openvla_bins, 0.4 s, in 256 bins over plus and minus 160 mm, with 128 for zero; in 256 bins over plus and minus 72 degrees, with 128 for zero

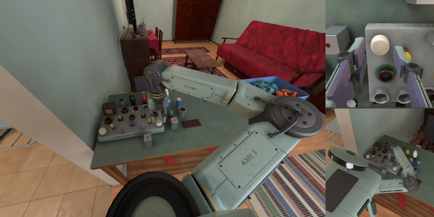R -21 47 553, 0 70 71, -98 13 -13, 40. Base. Camera 530, 0 -70 -71

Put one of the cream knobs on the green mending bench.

128 142 142 128 128 128 85 128 128 128
